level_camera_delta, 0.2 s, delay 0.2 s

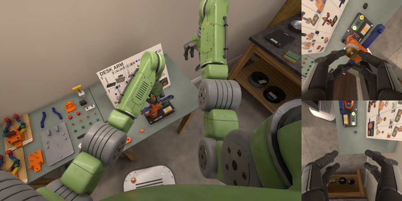R 216 533 518, 1 100 0, -50 0 86, 66, tips 19 -41 146, 18 41 147, -18 41 146, -18 -41 146. L 6 646 371, 0 100 -1, 91 -1 -42, 28, tips 18 22 147, 18 -21 147, -18 -7 142, -18 7 142. Base. Camera 871, 0 87 49, 100 0 0

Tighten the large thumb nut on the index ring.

R500500500500500500501t500500500i500500500m500500500r500500500 L517501500500391500506t500503499i500497500m500493501r500507501 B500500500
